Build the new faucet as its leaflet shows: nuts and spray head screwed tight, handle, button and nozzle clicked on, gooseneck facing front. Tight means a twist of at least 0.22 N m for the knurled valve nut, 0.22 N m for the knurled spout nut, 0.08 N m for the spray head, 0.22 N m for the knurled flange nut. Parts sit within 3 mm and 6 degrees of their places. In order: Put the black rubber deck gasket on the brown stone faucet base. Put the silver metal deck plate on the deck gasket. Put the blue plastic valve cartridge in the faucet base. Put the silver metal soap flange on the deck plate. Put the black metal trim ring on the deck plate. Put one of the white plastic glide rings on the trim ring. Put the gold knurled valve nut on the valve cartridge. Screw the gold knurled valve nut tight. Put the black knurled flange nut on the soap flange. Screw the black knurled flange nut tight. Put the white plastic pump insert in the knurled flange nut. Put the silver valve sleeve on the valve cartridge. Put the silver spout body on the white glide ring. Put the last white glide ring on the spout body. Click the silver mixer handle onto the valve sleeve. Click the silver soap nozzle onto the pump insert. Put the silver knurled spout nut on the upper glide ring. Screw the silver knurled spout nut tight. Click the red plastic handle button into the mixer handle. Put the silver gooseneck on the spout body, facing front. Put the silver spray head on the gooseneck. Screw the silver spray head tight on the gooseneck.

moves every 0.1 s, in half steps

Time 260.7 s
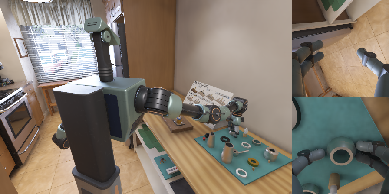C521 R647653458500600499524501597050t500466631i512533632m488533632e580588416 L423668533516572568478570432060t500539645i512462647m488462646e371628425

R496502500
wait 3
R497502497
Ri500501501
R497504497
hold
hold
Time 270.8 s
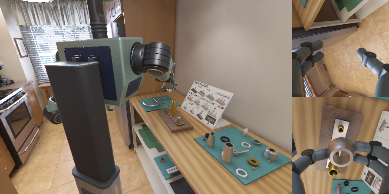C521 R546598538500600501587499550040t500472630i512529630m488528630e527542459 L423624533516572568478570432060t500539645i512462647m488462646e371584425

hold
hold
R500500496 L501500497
R500508496e503502503 L501510497e505512502
R500522496e503518503 L499524498e503526503
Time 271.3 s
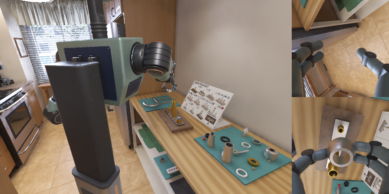C521 R547599538500600501587499550040t500472630i512529630m488528630e527543459 L423625533516572568478570432060t500539645i512462647m488462646e372585425

R500536496e503532503 L499538498e501540502
R500548496e503538501 L499548498e504546500
R500550496e503538501 L501550497e506546500
R500546496e503538501 L501546497e504544500
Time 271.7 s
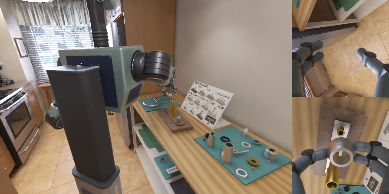C521 R547609538500600500587500550040t500472630i512529630m488528630e527551459 L423635533516572568478570432060t500539645i512462647m488462646e372593425

R500540496e501536502 L501540497e503544501
R500534496e501534502 L500536496e501542502
R498534496e501534502 L501536497e501542502
R498536496e501534502 L499538498e502542504
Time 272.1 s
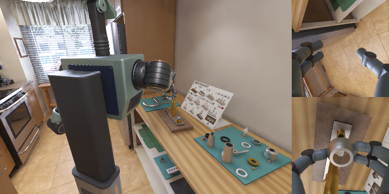C521 R547617538500600501587499550040t500472630i512529630m488528630e527560459 L423644533516572568478570432060t500539645i512462647m488462646e372602425

R498536496e501534502 L499538498e502542504
R500536496e503534501 L501536497e501542502
R500536496e503534503 L501536497e503542501
R500534496e503534503 L501536497e501542502
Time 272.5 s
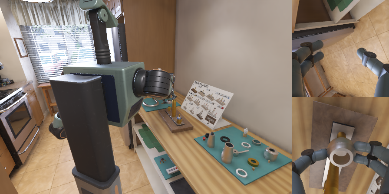C521 R547626538500600501587500550040t500472630i512529630m488528630e527568459 L423652533516572568478570432060t500539645i512462647m488462646e372610425

R500536496e503536503 L499538498e501544502
R501530497e501536502 L499532498e500542504
R500522496e501532502 L499524498e496538506
R500508496
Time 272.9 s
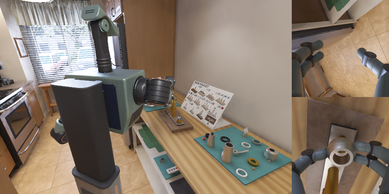C521 R547633538500600501587499550040t500472630i512529630m488528630e527577459 L423659533516572568478570432060t500539645i512462647m488462646e372619425

hold
hold
hold
hold
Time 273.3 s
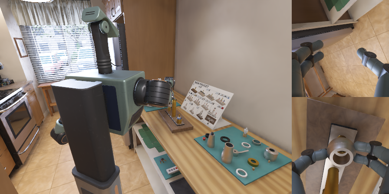C521 R547633538500600501587499550040t500472630i512529630m488528630e527577459 L423660533516572568478570432060t500539645i512462647m488462646e371619425

R500500496
R502502495
hold
hold
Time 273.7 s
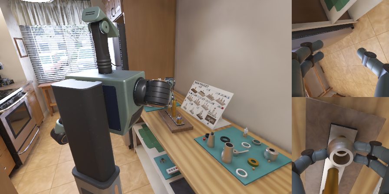C521 R547634537500600501587499550040t500472630i512529630m488528630e527578459 L423660533516572568478570432060t500539645i512462647m488462646e371619425

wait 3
R502496495
hold
hold
R500498496
hold
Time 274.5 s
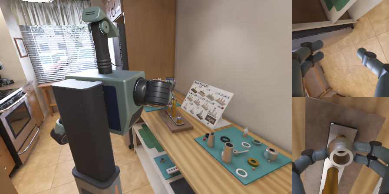C521 R547634537500600501587499550040t500472630i512529630m488528630e527578459 L423660533516572568478570432060t500539645i512462647m488462646e371619425

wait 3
R500500496 L501500497
Re502500504 L501502497e501506502
R500502496 L501502497
R499502498e502500504 L499502498e501510502
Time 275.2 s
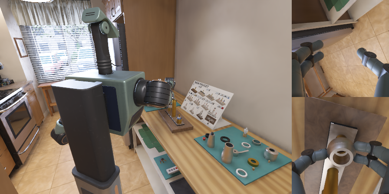C521 R547635537500600501587499550040t500472630i512529630m488528630e527579459 L423660533516572568478570432060t500539645i512462647m488462646e372620425

R499502498 L499504498
R498502496e502502504 L499506498e501510502
R500504496 L501506497
R500508496e503506501 L501506497e501512502
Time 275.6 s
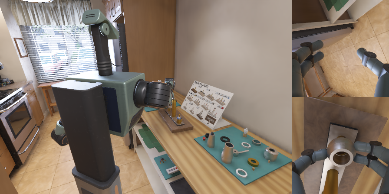C521 R547636537500600501587499550040t500472629i512529630m488528631e527580459 L423662533516572568478570432060t500539645i512462647m488462646e372621425

R500508496 L501506497
R500508496e503506501 L499506498e499514503
R500506496 L499506498
R500508494e503508501 L500508496e501514502
